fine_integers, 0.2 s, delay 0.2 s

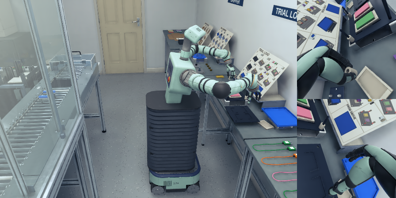R 473 -291 141, 0 0 -100, 85 52 0, 78, tips 13 -6 104, 18 85 105, 4 84 105. L 505 231 93, 1 1 -100, -47 88 0, 11, tips 13 -27 104, 18 -50 105, 4 -50 106. Base. Camera -231 -1599 877, 1 88 -47, 100 -3 -3
47340,-29052,14132,-15301,-27398,30,7779,1275,-587,10442,1768,8498,10536,366,8407,10547,50464,23119,9258,-7619,30340,70,1077,1345,-2678,10433,1796,-4989,10535,360,-5042,10556,0,0,0

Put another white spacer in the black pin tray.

47333,-29027,14171,-15305,-27403,25,7750,1261,-554,10445,1767,8493,10539,368,8386,10546,43105,14927,12959,-5444,30909,-1,0,1491,-4018,10023,1748,-4257,10298,383,-4501,10343,-2,-17,1
